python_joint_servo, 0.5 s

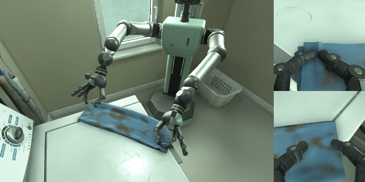R joints 113 22 -121 45 -43 6 -145, 904 -294 982, 76 -2 -65, -3 -100 -1, 36, tips 0 -28 145, 23 103 129, 0 26 146, -23 102 129. L joints 100 6 -126 38 -15 -5 -139, 963 84 934, 91 -20 -37, -20 -98 3, 0, tips 0 7 142, 23 -104 128, 0 -11 144, -23 -103 128. Torso joints 538. Camera 1307 129 1537, -68 -29 -67, -37 93 -3
right.servo_j([1.965, 0.379, -2.109, 0.786, -0.759, 0.107, -2.524])
right.gripper.move(0.036)
right.move_thumb(0.000, -0.028, 0.145)
right.move_index(0.023, 0.103, 0.129)
right.move_middle(0.000, 0.026, 0.146)
right.move_ring(-0.023, 0.102, 0.129)
left.servo_j([1.753, 0.101, -2.202, 0.669, -0.264, -0.079, -2.432])
left.gripper.move(0.000)
left.move_thumb(0.000, 0.007, 0.142)
left.move_index(0.023, -0.104, 0.128)
left.move_middle(0.000, -0.011, 0.144)
left.move_ring(-0.023, -0.103, 0.128)
torso.move(0.538)

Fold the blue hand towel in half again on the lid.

right.gripper.move(0.037)
right.move_thumb(0.000, -0.027, 0.145)
right.move_index(0.023, 0.102, 0.129)
right.move_ring(-0.023, 0.103, 0.129)
left.servo_j([1.765, 0.111, -2.201, 0.687, -0.271, -0.082, -2.430])
left.move_thumb(0.000, -0.007, 0.135)
left.move_middle(0.000, 0.005, 0.136)
